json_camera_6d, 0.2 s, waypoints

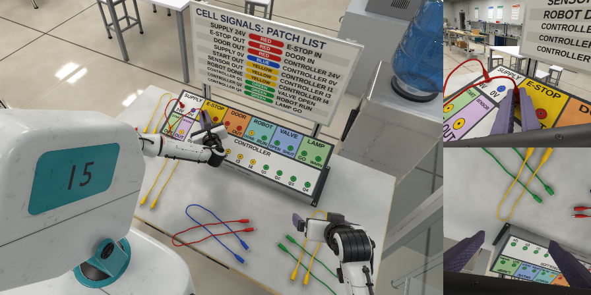R 284 214 853, 8 6 100, -99 -11 8, 128. L -73 -135 1198, -20 -64 74, 93 -36 -6, 11. Base. Camera 981, 0 -62 -79
{"right": {"position": [0.284, 0.214, 0.853], "rotation": [-0.116, 0.992, -0.047, -0.990, -0.112, 0.081], "gripper": 0.128}, "left": {"position": [-0.073, -0.135, 1.198], "rotation": [-0.302, -0.682, -0.667, 0.932, -0.358, -0.055], "gripper": 0.011}, "base": [0.000, 0.000, 0.000]}

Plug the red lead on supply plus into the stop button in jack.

{"right": {"position": [0.284, 0.213, 0.854], "rotation": [-0.117, 0.992, -0.050, -0.990, -0.112, 0.081], "gripper": 0.128}, "left": {"position": [-0.075, -0.134, 1.195], "rotation": [-0.304, -0.704, -0.642, 0.933, -0.355, -0.053], "gripper": 0.000}, "base": [0.000, 0.000, 0.000]}
